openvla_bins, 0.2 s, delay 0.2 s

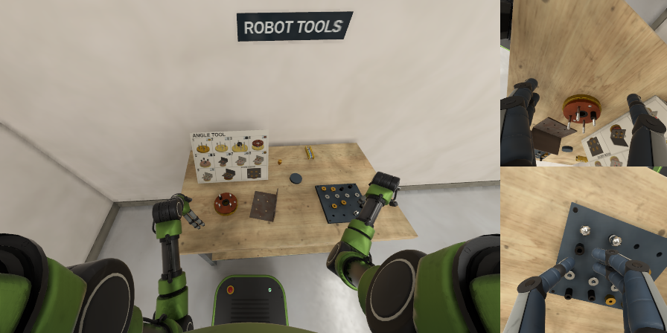R 583 178 842, -1 62 78, -88 36 -29, 25, tips 0 -21 146, 12 20 147, -12 21 146. L -261 214 785, 22 49 84, -50 -68 53, 126, tips 0 75 145, 12 -74 147, -12 -74 147. Base. Head 0 52. Camera 846, 0 -62 -78

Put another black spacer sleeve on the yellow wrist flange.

128 129 129 128 128 128 50 128 128 128 128 128 128 128 128 128 128 128 128 128 128 128 255 128 128 128 128 128 128 128 128 128 128 128 128 128 128
